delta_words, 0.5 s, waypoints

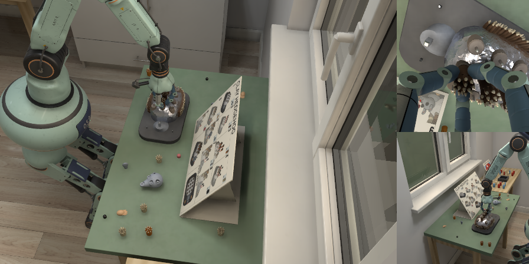R -110 1101 1026, 0 100 0, 22 0 98, 13, tips 0 -13 146, 13 8 146, -13 7 146. Base. Camera 1210, 2 78 63, 100 -2 0

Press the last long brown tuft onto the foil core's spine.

R down 2 close 13t500517490i478488485m522489486
